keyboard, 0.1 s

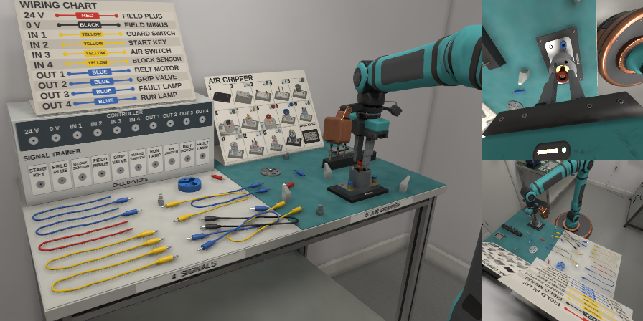R 341 386 1062, -1 100 0, 50 1 -86, 23. Base. Camera 485, 1 35 94, 100 -2 0

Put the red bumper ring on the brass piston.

> x11
